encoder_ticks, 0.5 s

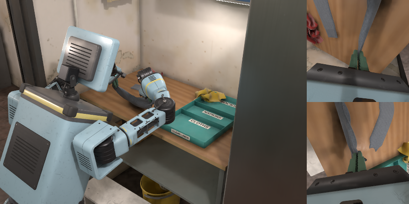R joints 127 14 -85 75 -101 78 -25, 651 -12 99, 40 17 -90, 92 -7 39, 3. L joints 110 35 -58 85 -128 104 -56, 660 279 98, 41 20 -89, -91 9 -40, 5. Torso joints 366. Base. Camera -620 -1073 969, 68 56 -47, 63 -77 0
3494,2204,1080,2902,896,2935,1761,3,3297,2441,1384,3019,592,3234,1414,5,366,0,0,2048

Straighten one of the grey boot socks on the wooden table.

3488,2211,1077,2923,896,2938,1767,1,3301,2454,1360,3037,610,3232,1439,7,368,0,0,2048
